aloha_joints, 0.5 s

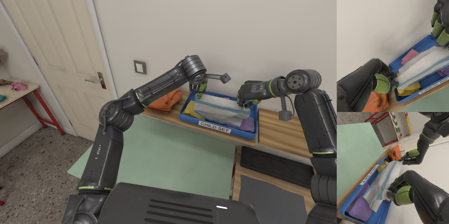R joints 99 21 -55 61 91 -83 -59, 620 -85 508, 50 0 -87, -1 100 0, 0, tips 19 39 124, 21 56 126, 4 48 126, -12 47 121, -27 49 109. L joints 108 21 -73 71 64 -89 47, 623 97 504, 13 1 -99, -99 0 -13, 0, tips 17 -37 125, 25 -51 126, 4 -51 127, -12 -47 121, -28 -50 110. Torso joints 451. Base. Camera 29 4 923, 69 28 -67, 38 -93 0
[1.890, 0.361, -1.277, 1.244, 1.124, -1.546, 0.823, 0.00, 0.017, -0.037, 0.125, 0.025, -0.051, 0.126, 0.004, -0.051, 0.127, -0.012, -0.047, 0.121, -0.028, -0.050, 0.110, 1.736, 0.372, -0.958, 1.063, 1.588, -1.453, -1.024, 0.00, 0.019, 0.039, 0.124, 0.021, 0.056, 0.126, 0.004, 0.048, 0.126, -0.012, 0.047, 0.121, -0.027, 0.049, 0.109, 0.451, 0.000, 0.000, 0.000]

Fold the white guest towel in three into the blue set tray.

[1.852, 0.376, -1.279, 1.273, 1.120, -1.541, 0.839, 0.00, 0.017, -0.062, 0.115, 0.020, -0.036, 0.119, 0.005, -0.043, 0.123, -0.012, -0.047, 0.121, -0.028, -0.049, 0.110, 1.689, 0.391, -0.959, 1.107, 1.580, -1.435, -1.013, 0.00, 0.017, 0.060, 0.115, 0.020, 0.042, 0.121, 0.004, 0.042, 0.122, -0.012, 0.047, 0.121, -0.028, 0.049, 0.109, 0.451, 0.000, 0.000, 0.000]
